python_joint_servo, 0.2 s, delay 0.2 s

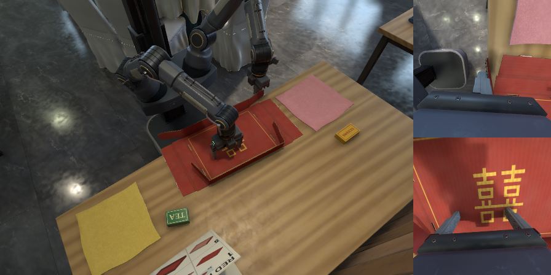R joints -23 59 -11 59 -10 68 28, 600 -50 795, 1 0 -100, 12 99 0, 106. L joints 25 26 31 106 -39 59 -71, 435 245 811, 0 -1 -100, 99 -12 0, 0. Torso joints 378. Base. Camera 1035 -357 1706, -49 25 -83, 56 83 -8
right.servo_j([-0.403, 1.033, -0.201, 1.025, -0.176, 1.195, 0.480])
right.gripper.move(0.106)
left.servo_j([0.434, 0.453, 0.534, 1.847, -0.676, 1.036, -1.238])
left.gripper.move(0.000)
torso.move(0.378)
base.move(0.000, 0.000, 0.000)

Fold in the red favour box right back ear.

right.servo_j([-0.396, 1.047, -0.198, 1.036, -0.176, 1.175, 0.472])
left.servo_j([0.389, 0.565, 0.514, 1.661, -0.695, 1.113, -1.270])
left.gripper.move(0.001)
torso.move(0.377)
